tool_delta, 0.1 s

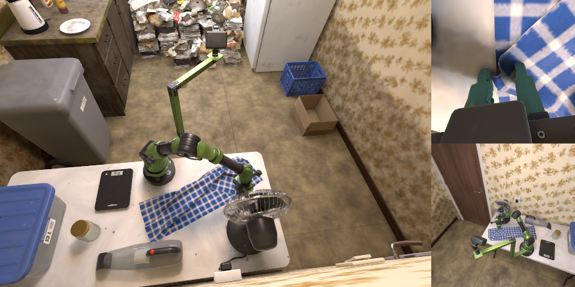R 169 1062 388, 5 100 -5, -65 7 76, 29. Camera 1819, 2 84 55, 100 -3 0

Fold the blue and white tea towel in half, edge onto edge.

R500507500500500500490
